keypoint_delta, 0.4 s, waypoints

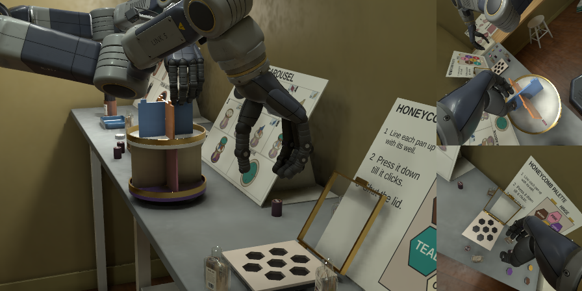R 65 231 772, -16 98 -6, 92 17 36, 40, tips 15 19 124, 21 74 125, 4 74 126, -13 75 122, -28 77 110. L -91 208 1195, -3 100 -1, -20 1 98, 16, tips 15 -31 125, 21 -62 126, 5 -62 125, -13 -63 121, -27 -65 110. Base. Camera 431, 0 25 97, 100 0 0

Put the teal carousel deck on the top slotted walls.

R500500500504501501496500498t500500500i500500500m500500500r500500500l500500500 L506468537486498503502500499t500500500i500500500m500500500r500500500l500500500
